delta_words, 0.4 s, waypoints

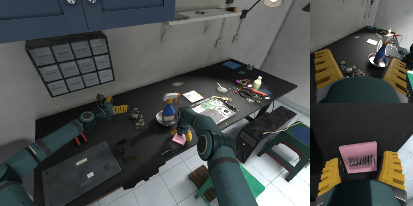R 164 754 589, 0 100 0, 89 0 -47, 72. L -194 525 640, 61 9 79, 79 0 -61, 87. Camera 1537, 0 64 77, 100 0 0

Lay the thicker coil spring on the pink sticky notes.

R left 1 up 39 near 2 close 2 L right 0
